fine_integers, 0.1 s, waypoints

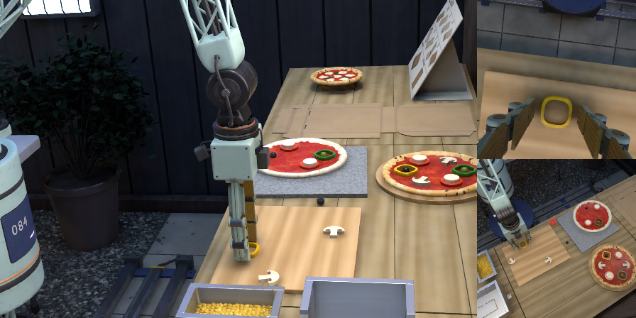R 661 -21 41, -1 0 -100, 0 100 0, 73. Camera 973 -1309 780, -22 90 -39, 98 20 -8
66096,-2108,4146,-36,-31359,34,7268

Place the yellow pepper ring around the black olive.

66060,-2020,3771,81,-31415,48,7265
